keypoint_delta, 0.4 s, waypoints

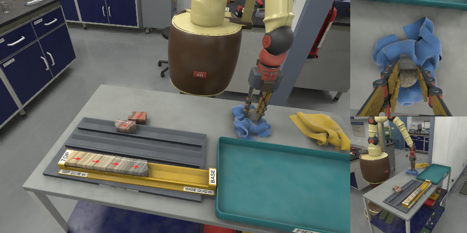R 306 521 610, 1 100 1, -100 1 3, 32. Base. Camera 583, 2 67 74, 100 -3 0

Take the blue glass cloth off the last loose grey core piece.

R499508499494500500504499500 B500500500
